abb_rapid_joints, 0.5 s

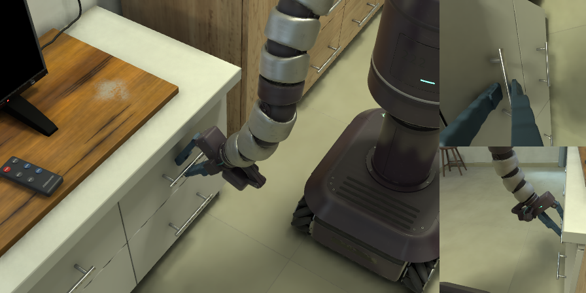R joints 49 35 -18 16 -89 17 67, 465 -407 371, -1 -67 -74, 0 74 -67, 24. Torso joints 30. Camera 1211 223 1520, -55 -39 -74, -57 82 -1
MoveAbsJ [49.1,35.1,-18.0,15.6,-89.1,16.5,67.4], vmax, fine, tool0;
g_MoveTo 24.0;
Set_torso [30.5];

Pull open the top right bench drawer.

MoveAbsJ [47.5,35.1,-16.5,15.5,-90.4,16.2,67.9], vmax, fine, tool0;
g_MoveTo 0.0;
Set_torso [32.7];
